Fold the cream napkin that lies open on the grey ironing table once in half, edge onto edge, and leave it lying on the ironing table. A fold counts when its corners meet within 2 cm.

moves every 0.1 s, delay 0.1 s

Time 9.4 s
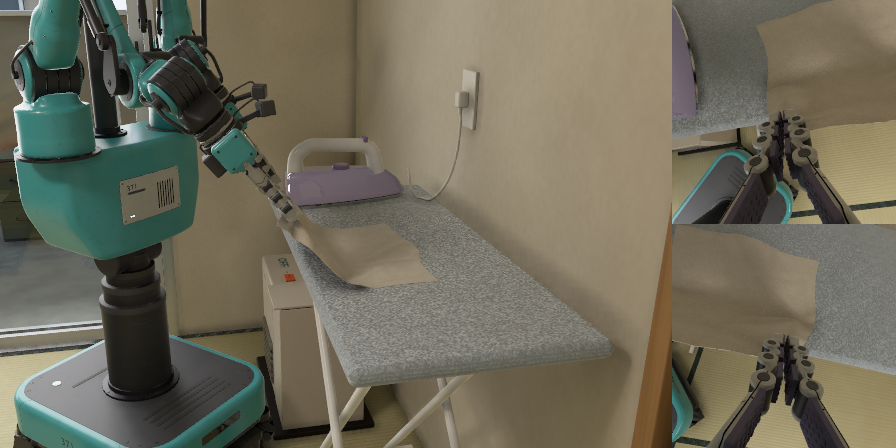C519 R479580510561578514523500403002e388469562 L467580563555583513523500403001e413465630

R500498501499500500500
hold
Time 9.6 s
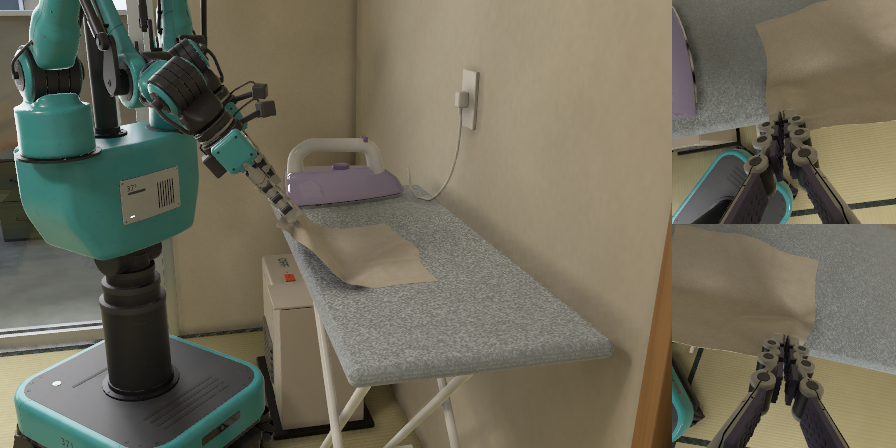C519 R479581510561578515523500403002e388469562 L467581563555583513523500403001e413465631

hold
R512498504499501504500 L511499504499500503500
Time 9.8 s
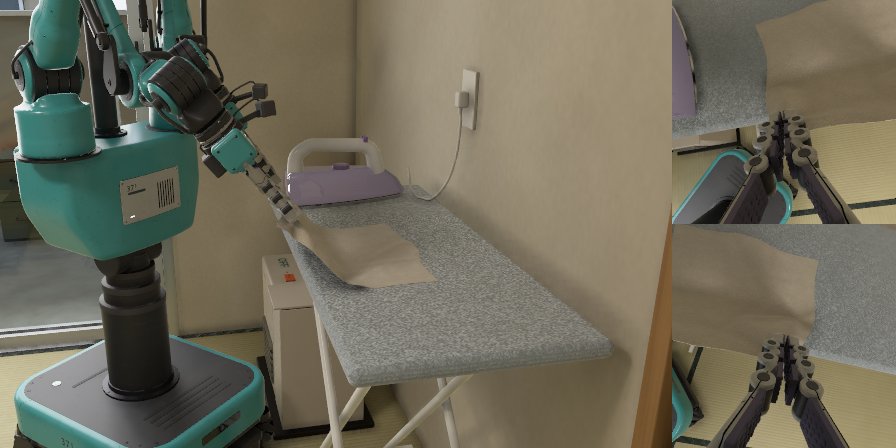C519 R479581510561578514523500403002e388469562 L467580563555583513523500403001e413465631

R525499507497501507500 L524500506498500507500
R541502510495502511500 L540503510497500512500
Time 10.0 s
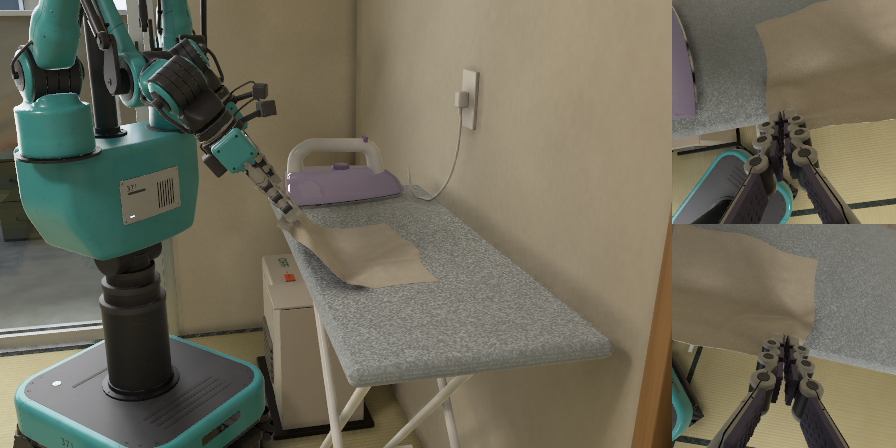C519 R479581510560579514523500403002e389469562 L468580563554583513523500403001e413465631

R550507511493502514500 L548507513496500515500
R554513512492503516500 L552513513496500517500
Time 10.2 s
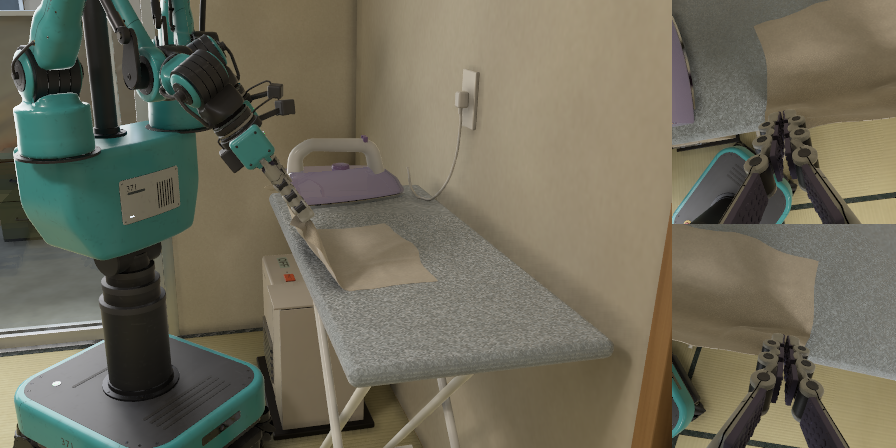C519 R486581511555583511522499402002e392470564 L474581564549587512523500403001e417464632

R554517512491502517500 L552517513495500517500
R552521512491502517500 L551522512495500517500
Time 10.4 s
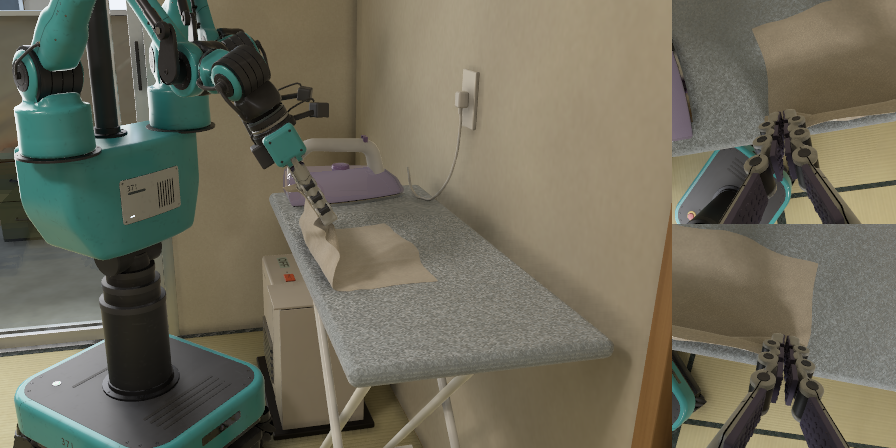C519 R496583513546588507521497402002e399473565 L483583566539591510523500403001e423465634

R551523512491502516500 L549524513495500517500
R550525512490502516500 L548526513495500518500
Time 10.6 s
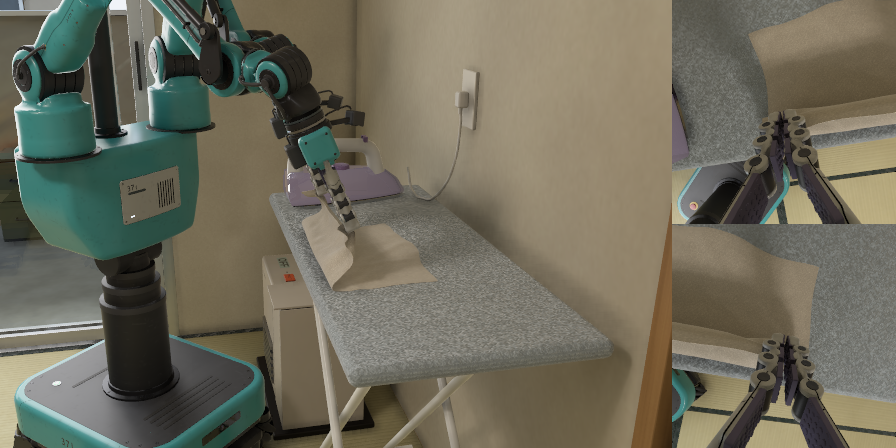C519 R505587515536593502520494402002e407479567 L493587568529595507523500403001e430467634

R549526511490502516500 L547526512495500517500
R545524510491501514500 L544523511496500516500
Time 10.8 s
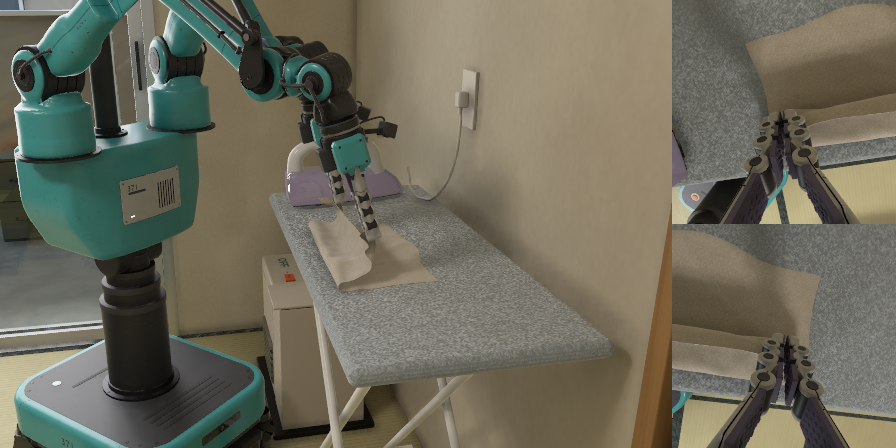C519 R514592516527596497520491402002e415487568 L501592570518598504523500403001e437471633

R539520509493501512500 L538519510497501513500
R530514507494500509500 L529514508497501510500
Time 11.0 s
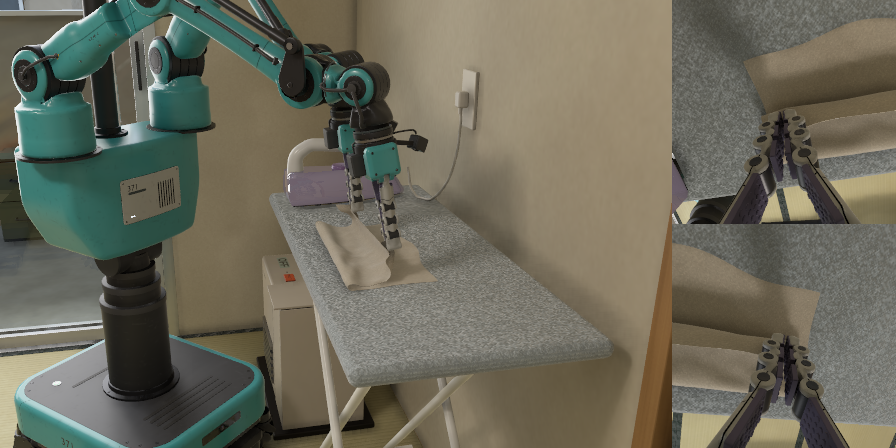C519 R523597518517598491520488403002e423498569 L510597572508600502523500403001e445477633

R521509506496500507514 L521509506498500507514
R512503502 L512503505499500504500
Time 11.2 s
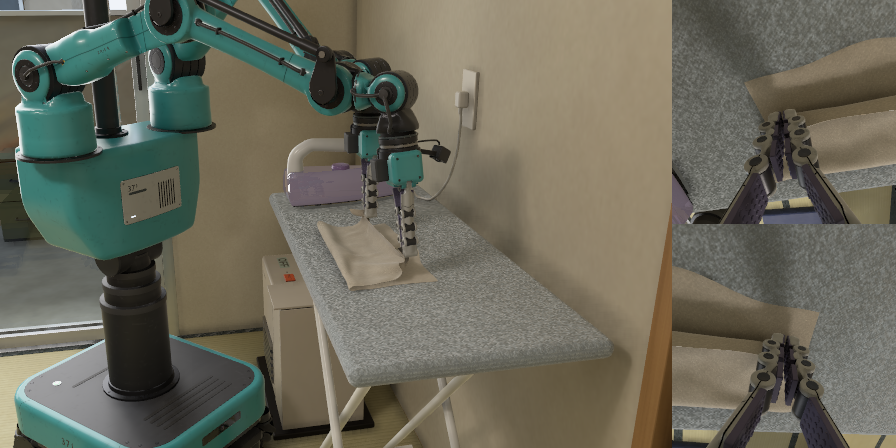C519 R529600520510599488521486403002e428509570 L516600573501600500523500403001e451482633

R506499500499500501528 L505499504500500502528
R502494498 L500494504
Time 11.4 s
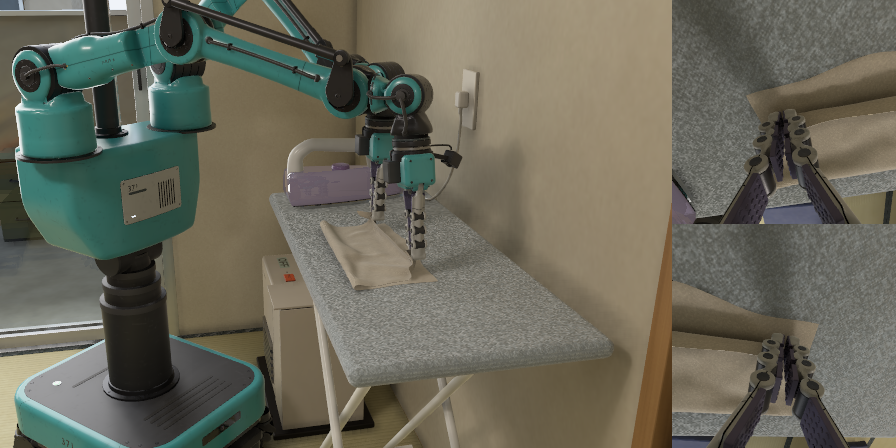C519 R532601520507599486522485403007e431517571 L519601574497600499523500403003e454484633

R500491498 L499491504
R500492498
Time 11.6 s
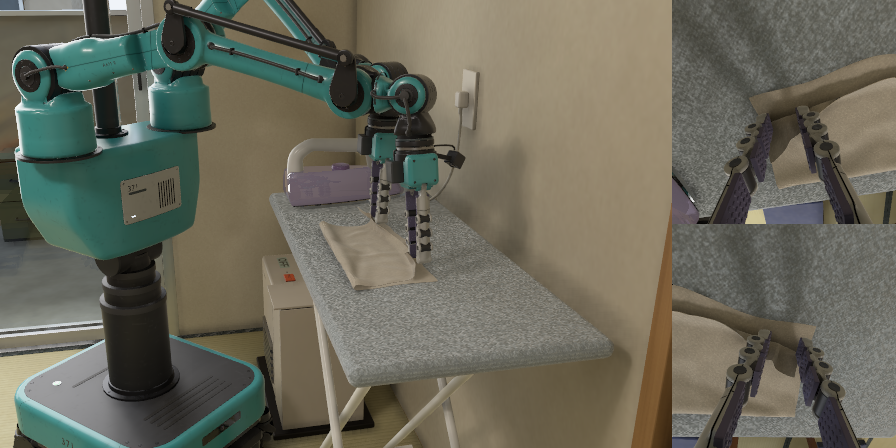C519 R533601520507599486521485404030e431519571 L519601575496600499523500403030e454484633

hold
hold
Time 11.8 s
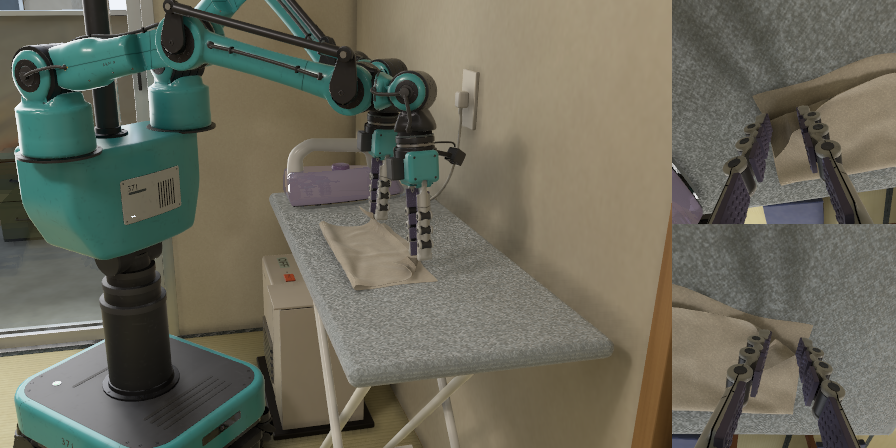C519 R533599519507599486522485404030e431519571 L519600575496600499523500403029e454483634

hold
hold
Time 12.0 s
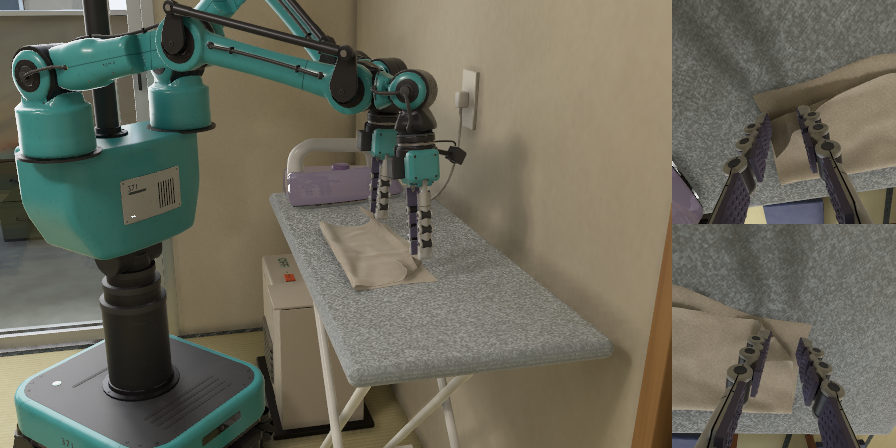C519 R533599519507599486522485404030e431519571 L519600575496600499523500403029e454483634

hold
hold
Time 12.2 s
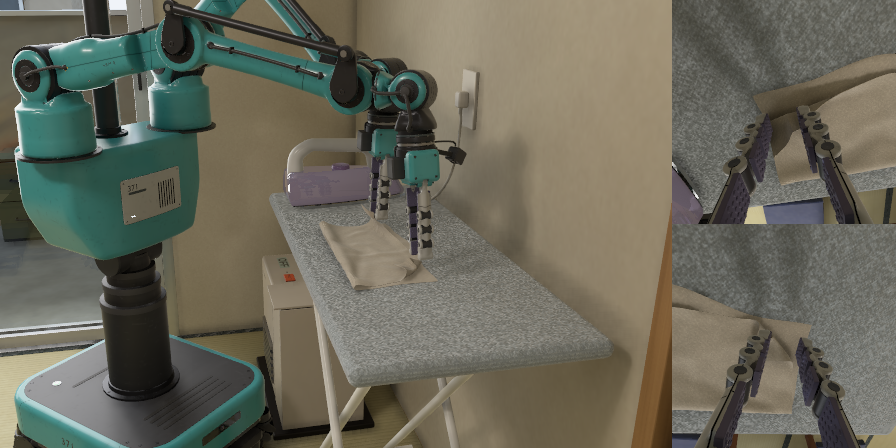C519 R533599519507599486522485404030e431519571 L519600575497600499523500403029e454483634

R498498500 L499497500
L498497499
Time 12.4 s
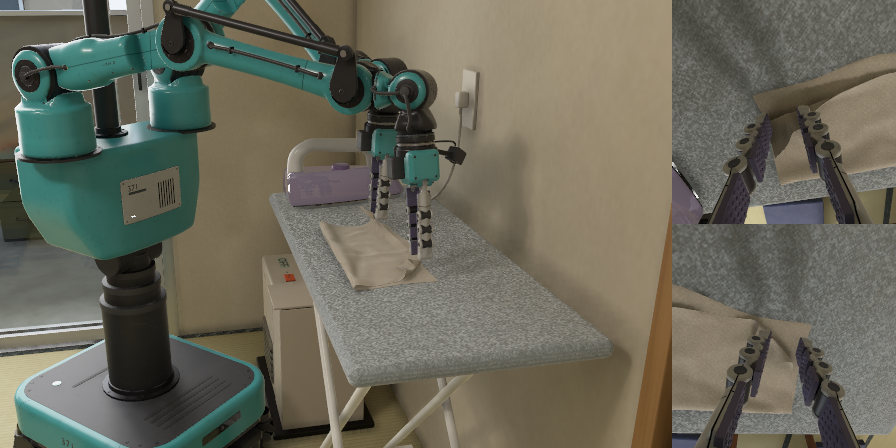C519 R533599519507599486522485404030e431519571 L519600575497600499523500403029e454483634

hold
R498498500
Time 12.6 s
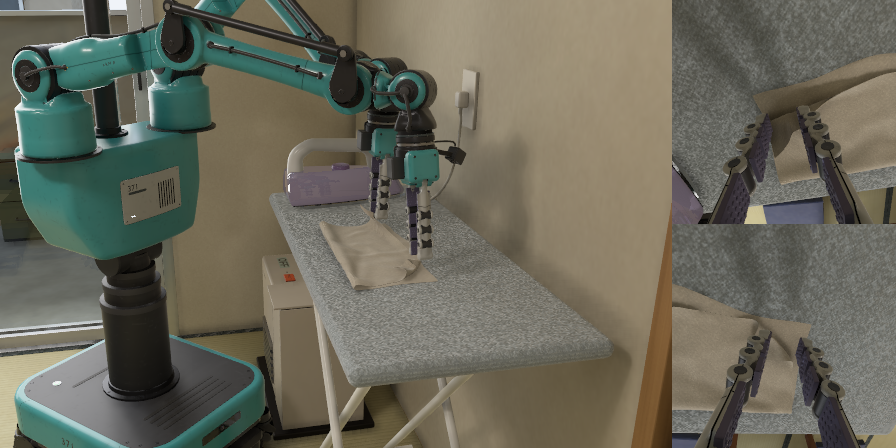C519 R533599519507599486522485404030e431519571 L519599575497600499523500403029e454483634

hold
hold
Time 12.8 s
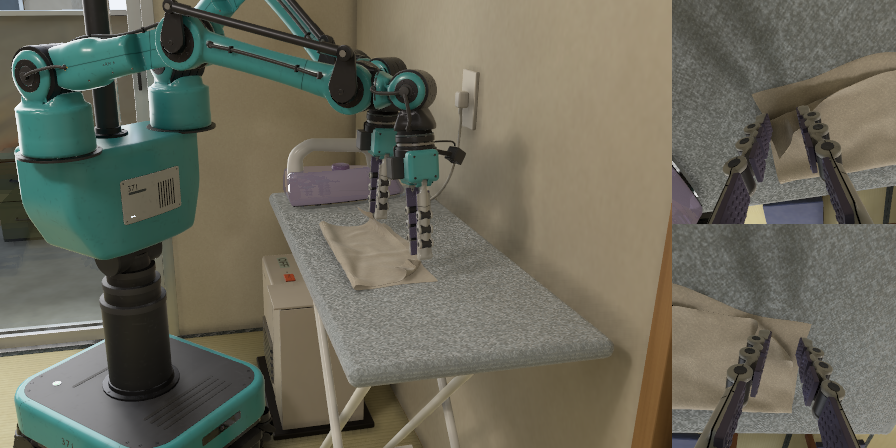C519 R533599519507599486522485404030e431518571 L519599575497600499523500403029e453483634

R496489500499500500503 L497489500500500499503
R493478499499500501514 L494478500500500499514
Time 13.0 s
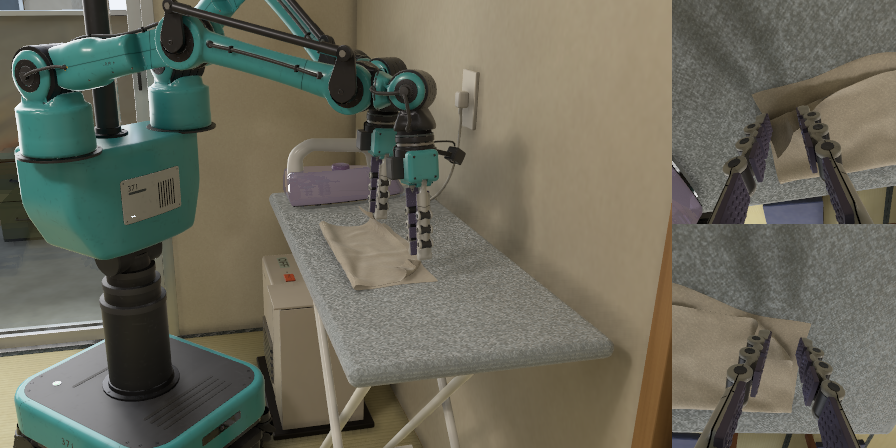C519 R533599519507599486522485404030e431518571 L519599575497600499523500403029e453482634

R489466496 L490465500
R486459494500500501537 L488459501500500499537
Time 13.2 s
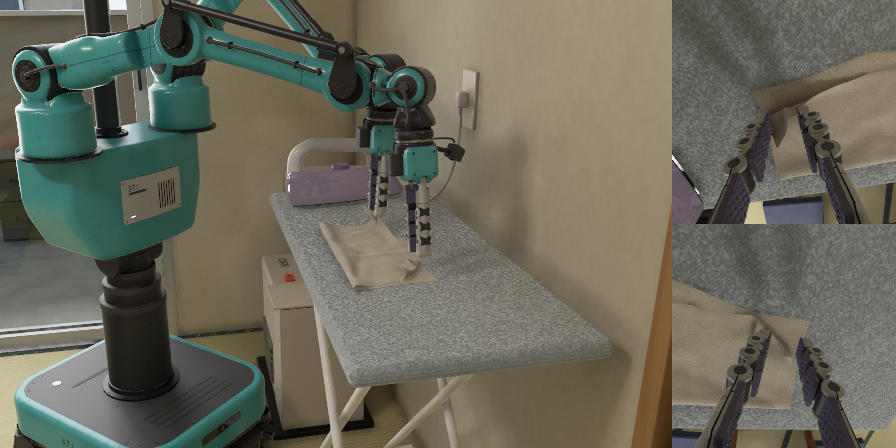C519 R532596519507599485522484404033e431515571 L518596575497600499523500403033e452481635

R484456490500500502500 L488456503501500498500
R483458488500500502535 L488458504501500498535
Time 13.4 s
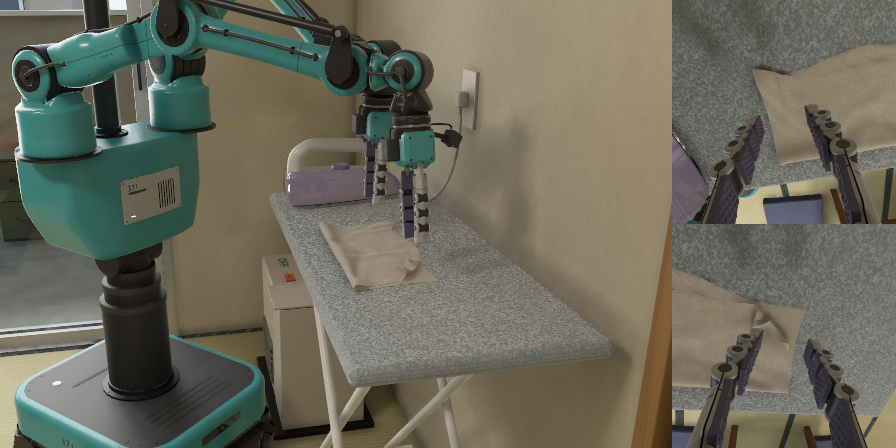C519 R530590518506599485522484404056e429511571 L516589575498600499523500403055e449477637

R484465487 L490465505
R486474489499500501500 L492474505500500499500
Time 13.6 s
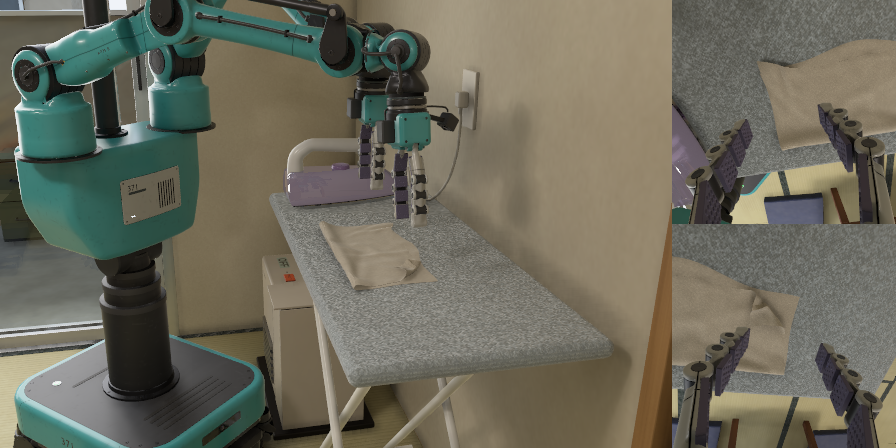C519 R527582516505599485522485404081e427507570 L514582576499600500523500403081e445472639

R491485493 L495485504
R496492497
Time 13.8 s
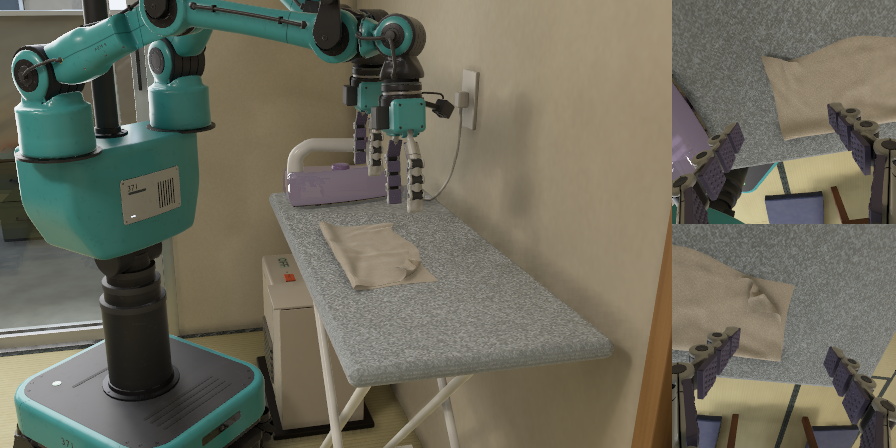C519 R524577513504599485522484404090e425502570 L513576577500600500523500403090e442469642

hold
hold
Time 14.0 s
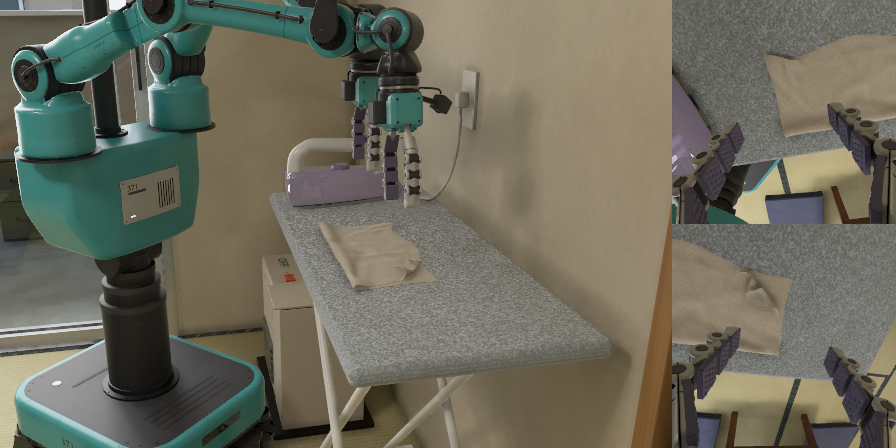C519 R524576512504599484522484404090e425502570 L512576577500600500523500403090e442469642

hold
R500503509503500496460 L501503499500500500460
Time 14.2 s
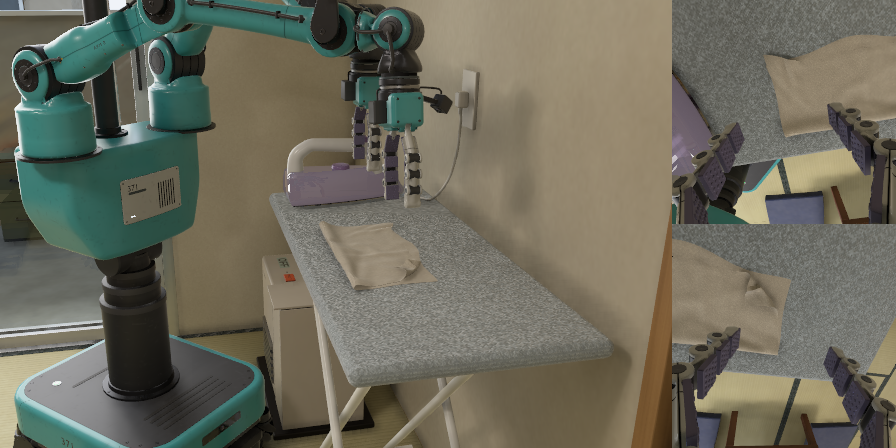C519 R524576512504599484522484404090e425502569 L513576577500600500523500403090e442469642

R501510518506499491460 L503510498500500500460
R502521525509499487460 L505522496500500500460
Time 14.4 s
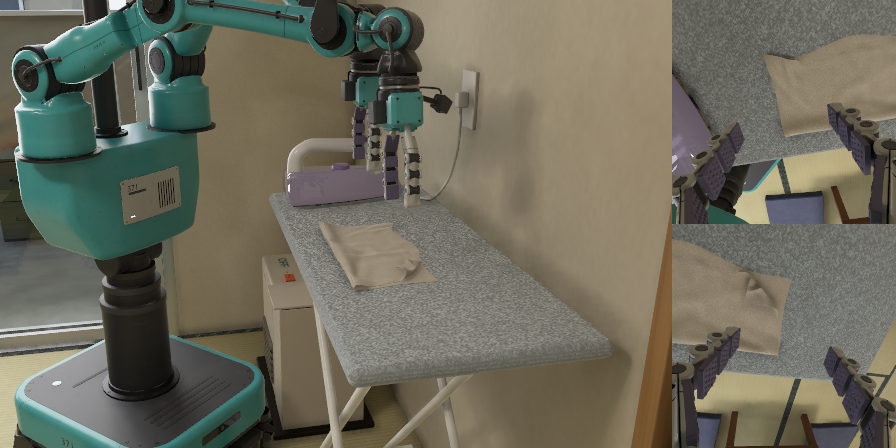C519 R524577514506599486522485404085e424499570 L513576576500600500523500403090e443470641

R502530528510499485460 L506532496
R502536528511499486463 L506540496
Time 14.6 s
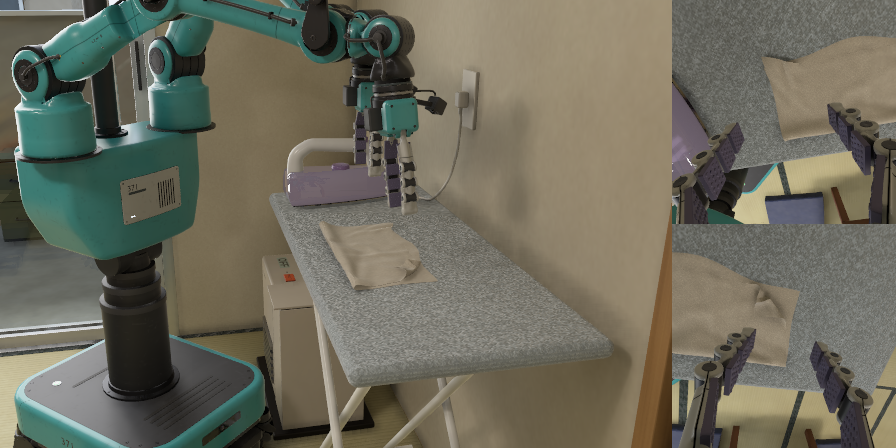C519 R524579517512599490522488403051e422496570 L514579576500600500523500403090e444471640

R502540527510498486472 L506543496
R502542524509498488500 L505544497500500499460
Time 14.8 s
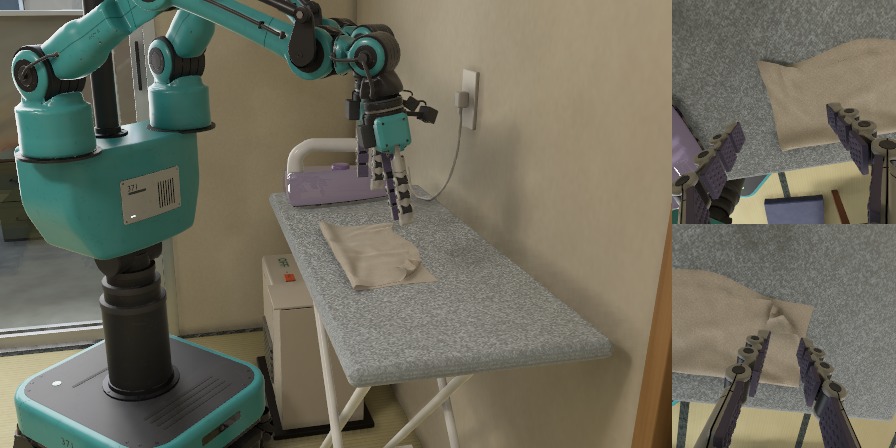C519 R525586522521598496521492403024e420493571 L515586575500600500523500403081e447474638

R501541522508499489495 L504544497500500499460
R501535518507499491500 L503538498500500499460
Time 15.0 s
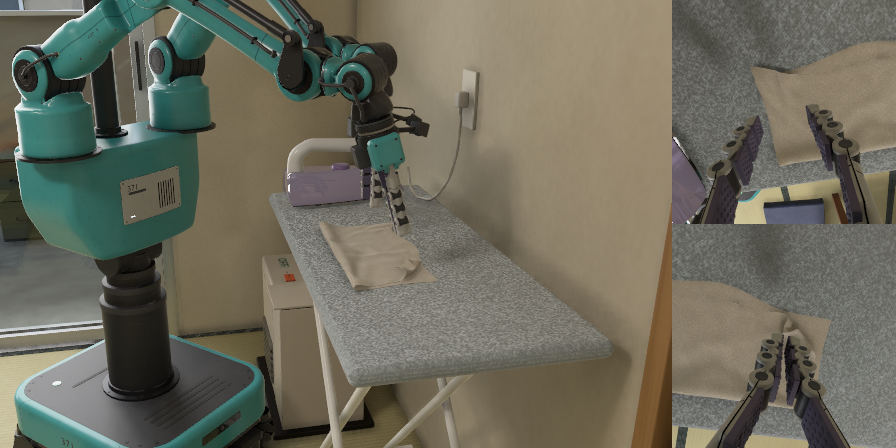C519 R526594527529596502522495403004e420493570 L516595574500600500523500403049e450479635

R500527513506499493500 L502529498500500500465
R500517508 L501517499
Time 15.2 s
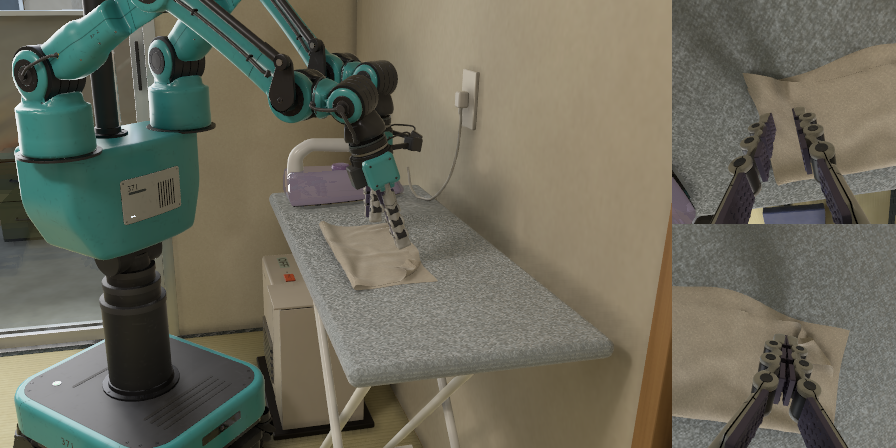C519 R526601530535594506522498402000e421494569 L517602574500600500523500403010e452483632

R500508503 L500508500
R504502494 L498502500
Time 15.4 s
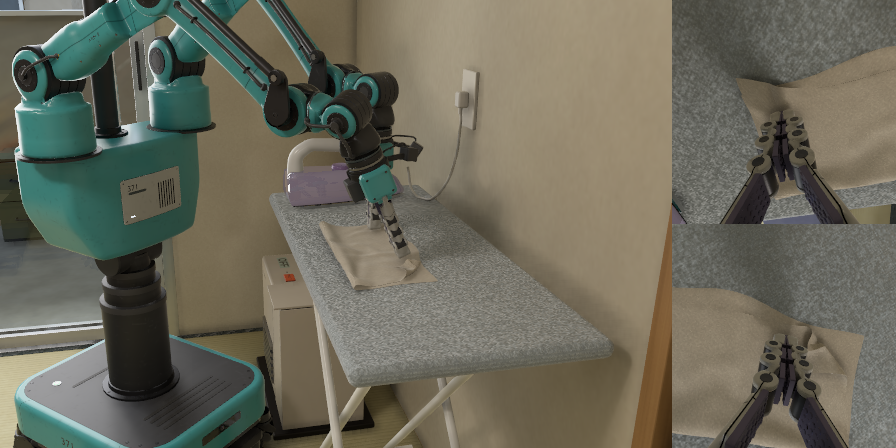C519 R526605532538592509522500403000e421496569 L517607573500600500523500403000e454486631

R508499486500500500500 L497500500
R511499481 L496500499
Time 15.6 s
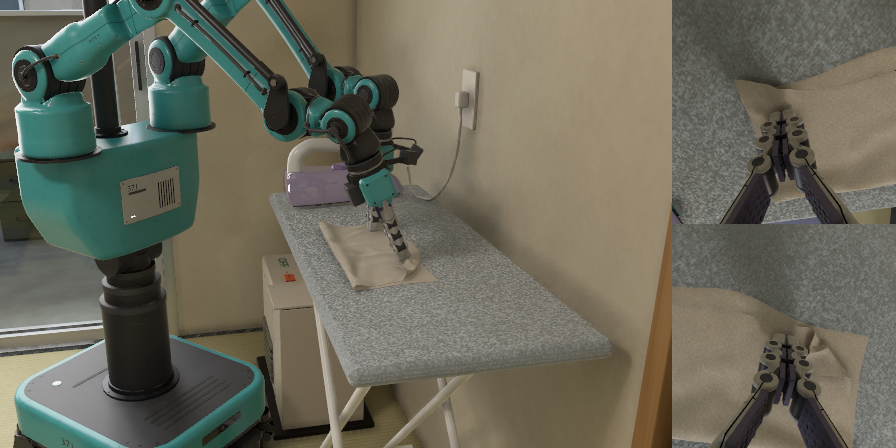C519 R526606531538592509523500403000e422497568 L517607574500600500523500403000e454486631

R511499479 L495500499
R511498479 L494500499
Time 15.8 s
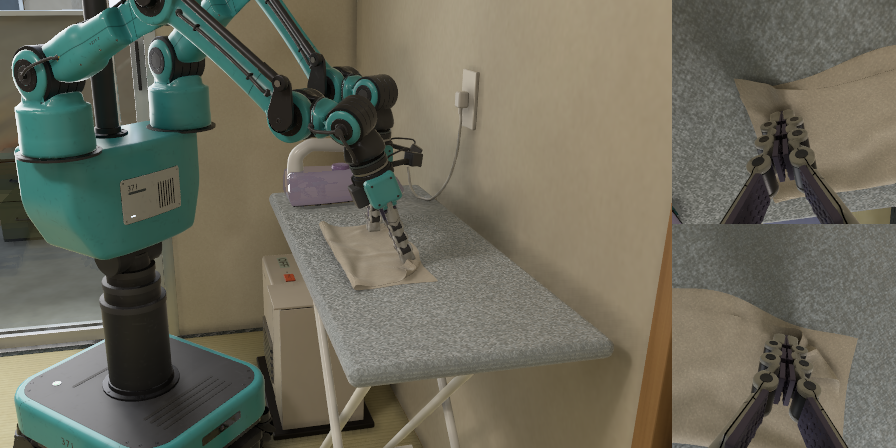C519 R528606528538592509523500403000e423500567 L517607573500600500523500403000e454486631

R511498479 L494500499
R513498481 L494500499
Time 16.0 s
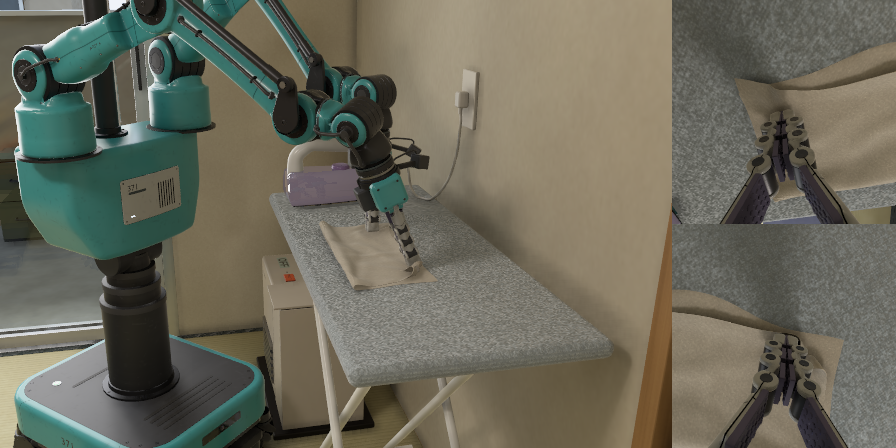C519 R530606524538592509523501403000e423503565 L516607573500600500523500403000e453486631

R514499482 L494500499
R516499482 L494500499
